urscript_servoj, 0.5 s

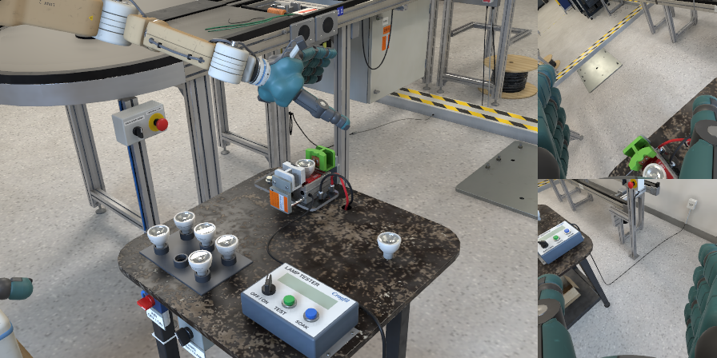R joints 19 -4 103 34 -72 59, 622 -12 1045, 60 63 -50, 69 -72 -8, 156, tips 0 -96 181, 43 93 184, 14 93 184, -14 93 184, -43 93 184. L joints -7 68 85 3 -61 149, 428 869 1050, 32 85 -43, 76 -50 -42, 156, tips 0 97 180, 43 -93 183, 14 -93 183, -14 -93 183, -43 -93 183. Torso joints 619. Camera 1232 -103 1527, -63 60 -49, 71 70 -6
servoj([0.3344, -0.0622, 1.7999, 0.5946, -1.2634, 1.0302]) # right
rq_move(0) # right
set_thumb([0.000, -0.096, 0.181]) # right
set_index([0.043, 0.093, 0.184]) # right
set_middle([0.014, 0.093, 0.184]) # right
set_ring([-0.014, 0.093, 0.184]) # right
set_little([-0.043, 0.093, 0.184]) # right
servoj([-0.1155, 1.1876, 1.4754, 0.0464, -1.0699, 2.5958]) # left
rq_move(0) # left
set_thumb([0.000, 0.097, 0.180]) # left
set_index([0.043, -0.093, 0.183]) # left
set_middle([0.014, -0.093, 0.183]) # left
set_ring([-0.014, -0.093, 0.183]) # left
set_little([-0.043, -0.093, 0.183]) # left
set_torso([0.619])

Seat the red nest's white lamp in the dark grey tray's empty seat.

servoj([0.3340, -0.0621, 1.8006, 0.5959, -1.2641, 1.0297]) # right
servoj([0.0684, 1.0981, 1.2838, 0.2702, -1.3647, 2.7915]) # left
